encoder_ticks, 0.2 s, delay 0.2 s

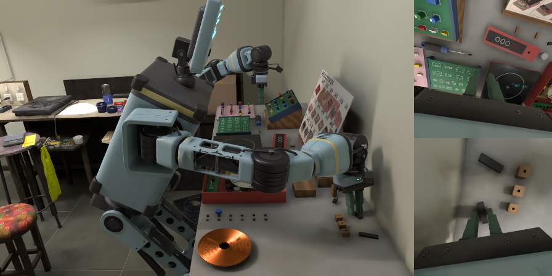R joints 114 24 -87 64 72 -91 105, 659 -232 17, 9 -20 -98, -91 -42 1, 21. L joints 127 75 -74 117 103 -110 44, 409 383 195, 0 0 -100, -1 -100 0, 21. Torso joints 361. Base. Camera 323 -1150 673, -11 91 -39, 99 9 -7
3341,2325,1056,2775,2872,1012,3241,21,3497,2899,1210,3380,3220,801,2554,21,361,0,0,2048

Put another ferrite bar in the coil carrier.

3339,2325,1056,2775,2870,1014,3242,0,3497,2899,1210,3380,3220,801,2554,21,361,0,0,2048
